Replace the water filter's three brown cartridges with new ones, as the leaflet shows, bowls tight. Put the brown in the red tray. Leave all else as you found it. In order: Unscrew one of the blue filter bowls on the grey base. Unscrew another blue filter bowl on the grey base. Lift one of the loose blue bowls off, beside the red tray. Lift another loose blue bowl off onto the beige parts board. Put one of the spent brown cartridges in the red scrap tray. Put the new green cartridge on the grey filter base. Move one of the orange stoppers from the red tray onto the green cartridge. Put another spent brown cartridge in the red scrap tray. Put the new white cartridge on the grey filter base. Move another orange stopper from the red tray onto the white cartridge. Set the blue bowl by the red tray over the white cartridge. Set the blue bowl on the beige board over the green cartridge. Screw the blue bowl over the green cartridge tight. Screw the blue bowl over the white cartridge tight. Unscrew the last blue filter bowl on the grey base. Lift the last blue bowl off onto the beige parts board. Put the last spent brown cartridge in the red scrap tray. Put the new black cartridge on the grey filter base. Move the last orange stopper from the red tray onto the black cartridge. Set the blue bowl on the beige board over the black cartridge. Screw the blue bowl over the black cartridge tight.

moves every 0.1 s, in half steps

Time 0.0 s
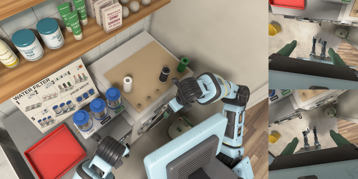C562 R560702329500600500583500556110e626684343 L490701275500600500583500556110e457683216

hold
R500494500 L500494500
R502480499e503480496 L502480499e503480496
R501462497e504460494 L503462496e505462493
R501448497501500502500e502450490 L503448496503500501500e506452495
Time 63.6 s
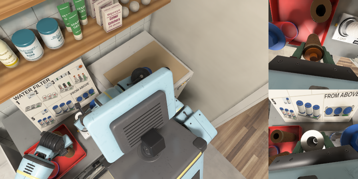C562 R436755336455583534560500580054e518695367 L424755291500600500575500566055e405701217

hold
hold
L500500500
hold
R500504500 L500510500
R501516502 L499530498
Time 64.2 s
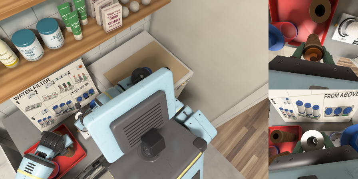C562 R436756336455583534560500580054e518695367 L424756292500600500575500566055e404701217

R501526502 L499546498
R498528501 L499554498
R498520501 L501550497
R500508500 L502536499
L500520500
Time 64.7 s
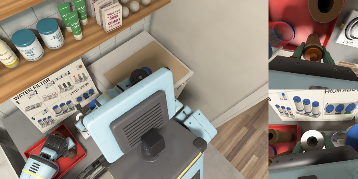C562 R436761337455583534560500580054e518698368 L424769291500600500575500566055e404706217

L500508500
hold
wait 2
R500506500 L500506500500500500515
R500512500 L500502500
R498514501 L500480500
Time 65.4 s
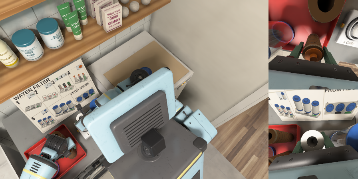C562 R436762337455583534560500580054e517699368 L424769291500600500575500566065e404707218

R498512501 L500452500e503478496
R500506500 L502442499e504474498
L503446501e504478500
L502468499e503486501
L500488500
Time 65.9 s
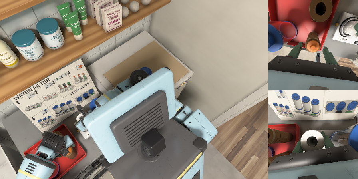C562 R436764337455583534560500580054e517700367 L425757291500600500575500566070e404702217

hold
hold
R500502500500500500520 L500500500500500500460
L500500500500500500460
L500500500500500500460
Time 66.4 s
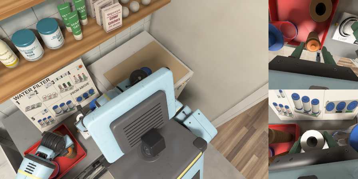C562 R436764337455583534560500580074e517700367 L425757291500600500575500566053e404701217

L500500500500500500460
L500500500500500500461
hold
hold
hold
R500494500
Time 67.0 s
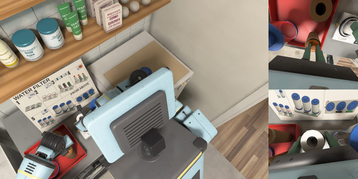C562 R436764337455583534560500580074e517700367 L425757291500600500575500566016e404701217

R500470500
R500442500 L500498500
R503416501499500498500 L500480500
R508402507497502495500 L502460504
R530406523494504492500 L509448527
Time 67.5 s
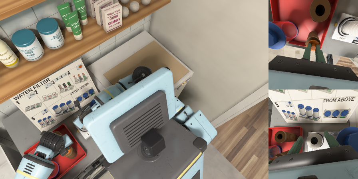C562 R437747337457584533561500579074e520691368 L425752291500600500575500566016e405700217

R548424536490506489500 L516446548
R537456528494504492500 L514464540
R513486511 L506488517
R499500498
L498500496
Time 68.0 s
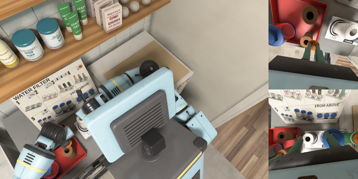C562 R444736342462587531563500578074e526686372 L427745298500600500575500566016e405696225

hold
hold
R501502502
R501502502 L500500500
hold
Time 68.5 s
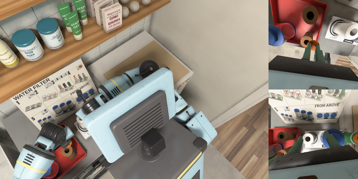C562 R444737342462587531563500578074e526686372 L427745298500600500575500566016e405696225

hold
hold
R535492529495502494500 L516484539
R573486559490504489500 L529468577e507468584
R591488577490506489500 L537464598498502501500e515460598
